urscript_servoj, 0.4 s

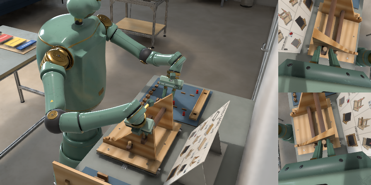R joints 62 59 -48 90 133 -106 -24, 494 -309 208, 6 50 -87, 99 -11 0, 14. L joints 63 5 -44 74 105 -115 -8, 524 -32 184, -5 -50 -86, -99 11 -1, 26. Torso joints 386. Base. Camera 753 -1193 1037, -25 79 -56, 95 32 2
servoj([1.0864, 1.0309, -0.8300, 1.5775, 2.3187, -1.8495, -0.4202]) # right
rq_move(221) # right
servoj([1.1042, 0.0918, -0.7717, 1.2926, 1.8264, -2.0032, -0.1329]) # left
rq_move(194) # left
set_torso([0.386])
set_base([0.000, 0.000, 0.0000])

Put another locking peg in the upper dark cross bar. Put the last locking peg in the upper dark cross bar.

servoj([1.0601, 1.0266, -0.8263, 1.5741, 2.2949, -1.8261, -0.4432]) # right
rq_move(254) # right
set_base([0.000, 0.000, 0.0003])
